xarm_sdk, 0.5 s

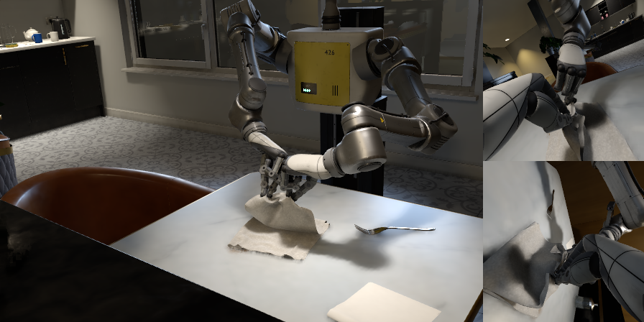R 720 197 107, 60 13 -79, -18 98 3, 0, tips 17 41 137, 19 55 136, 7 49 68, -11 47 60. L 715 259 114, -8 -44 -89, -30 86 -40, 0, tips 17 -39 135, 18 -54 135, 7 -48 68, -11 -46 60. Camera 1631 878 588, -72 -61 -33, -62 78 -6
right.set_servo_cartesian([720.5, 196.6, 106.8, 177.9, 37.7, -170.8])
right.set_gripper_position(0)
right.move_thumb(16.8, 41.1, 136.6)
right.move_index(18.6, 54.8, 135.5)
right.move_middle(7.1, 49.2, 67.6)
right.move_ring(-10.7, 46.8, 60.0)
left.set_servo_cartesian([714.7, 259.5, 114.1, -155.9, -11.5, -165.7])
left.set_gripper_position(0)
left.move_thumb(16.6, -39.2, 134.7)
left.move_index(18.4, -53.6, 135.1)
left.move_middle(6.7, -48.5, 68.1)
left.move_ring(-10.8, -46.2, 60.3)

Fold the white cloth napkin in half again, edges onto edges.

right.set_servo_cartesian([750.2, 202.9, 63.0, 177.8, 38.0, -171.0])
right.move_thumb(21.8, 77.7, 121.6)
right.move_index(24.1, 25.5, 120.6)
right.move_middle(7.1, 49.3, 67.6)
right.move_ring(-10.7, 46.9, 60.0)
left.set_servo_cartesian([745.8, 265.5, 70.8, -156.2, -11.1, -165.5])
left.move_thumb(20.6, -72.0, 119.7)
left.move_index(24.5, -22.7, 118.2)
left.move_middle(6.7, -48.5, 68.0)
left.move_ring(-10.8, -46.3, 60.2)
